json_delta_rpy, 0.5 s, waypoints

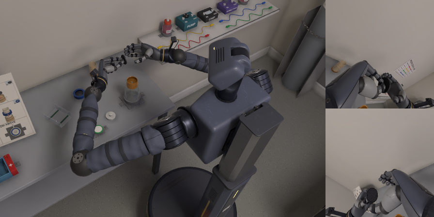R 546 86 1060, -1 100 0, 100 1 0, 72, tips 15 4 125, 21 90 125, 4 90 125, -12 91 122, -28 93 108. L 546 148 1058, 0 -100 0, -100 0 -1, 0, tips 15 -35 124, 17 -52 125, 6 -45 63, -10 -42 56, -22 -42 51. Base. Camera -382 665 2063, 47 -41 -78, -58 -81 8

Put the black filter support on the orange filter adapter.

{"right": {"position": {"x": -3.5, "y": 34.3, "z": 0.3}, "rotation": {"roll": 2.4, "pitch": 0.2, "yaw": -0.8}, "grip": 0.59, "thumb": {"thumb_x": 0.1, "thumb_y": 11.8, "thumb_z": -0.5}, "index": {"index_x": 0.0, "index_y": -11.0, "index_z": 0.0}, "middle": {"middle_x": 0.1, "middle_y": -7.5, "middle_z": -0.5}, "ring": {"ring_x": 0.0, "ring_y": -6.1, "ring_z": 0.0}, "little": {"little_x": 0.1, "little_y": -7.1, "little_z": 1.4}}, "left": {"position": {"x": 0.6, "y": 0.8, "z": 0.0}, "thumb": {"thumb_x": 0.9, "thumb_y": -11.1, "thumb_z": -3.2}, "index": {"index_x": 1.8, "index_y": 11.7, "index_z": -4.7}, "middle": {"middle_x": 0.0, "middle_y": 0.0, "middle_z": -0.2}, "ring": {"ring_x": -0.1, "ring_y": -0.2, "ring_z": -0.3}, "little": {"little_x": 0.7, "little_y": 1.0, "little_z": 0.6}}, "base": {"forward": 0.1, "left": 0.0, "turn_left": 0.0}}
